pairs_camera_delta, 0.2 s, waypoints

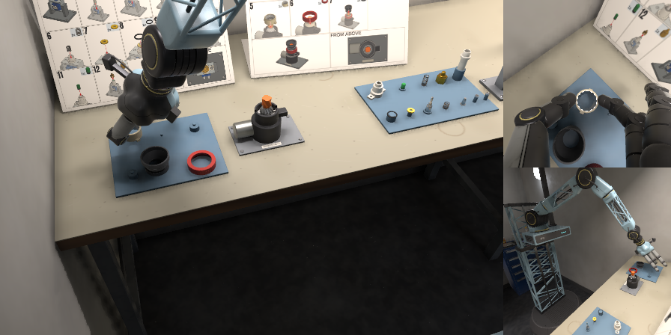R -249 -85 942, -46 37 81, 48 -66 57, 37, tips 0 -31 176, 30 106 171, 0 29 178, -30 106 171. Base. Camera 693, 0 -69 -73

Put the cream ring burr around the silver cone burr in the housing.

position x=+27 y=-21 z=-14 rotation rx=-0.7 ry=-5.4 rz=-5.9 grip=-15 thumb thumb_x=+0 thumb_y=+9 thumb_z=-3 index index_x=+0 index_y=-6 index_z=+3 middle middle_x=+0 middle_y=-14 middle_z=-4 ring ring_x=+0 ring_y=-6 ring_z=+3 | base forward=+0 left=+0 turn_left=+0.0
